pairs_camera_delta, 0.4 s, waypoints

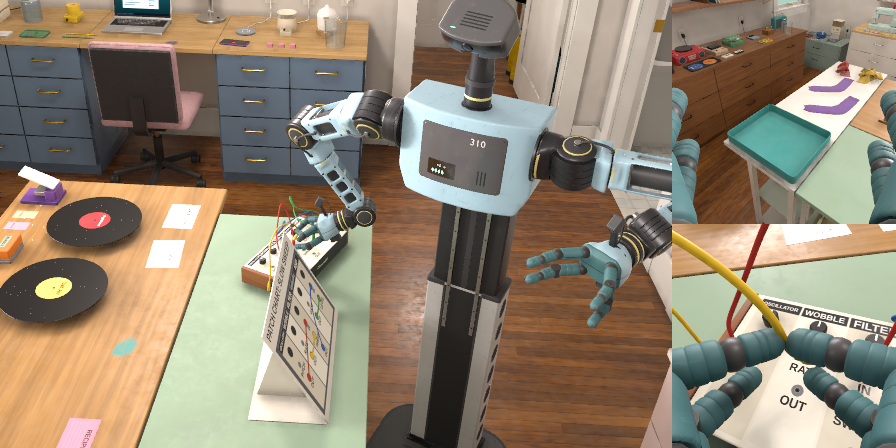R -116 39 2206, -90 34 27, 10 -45 89, 0, tips 19 -7 110, 19 9 110, -19 20 126, -19 -23 128. L 368 108 1219, -82 41 -40, -57 -46 68, 112, tips 19 66 131, 19 -66 131, -19 -66 131, -19 66 131. Base. Camera 1374, 2 -84 -54

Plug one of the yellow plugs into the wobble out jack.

R: position x=-2 y=+7 z=+4 rotation rx=-4.9 ry=-0.4 rz=+0.3 thumb thumb_x=+0 thumb_y=+5 thumb_z=-3 index index_x=+0 index_y=-6 index_z=-4 middle middle_x=+0 middle_y=+1 middle_z=+1 ring ring_x=+0 ring_y=-3 ring_z=+2 | L: position x=+0 y=+0 z=+0 rotation rx=+0.1 ry=+0.0 rz=+0.0 | base forward=+0 left=+0 turn_left=+0.0
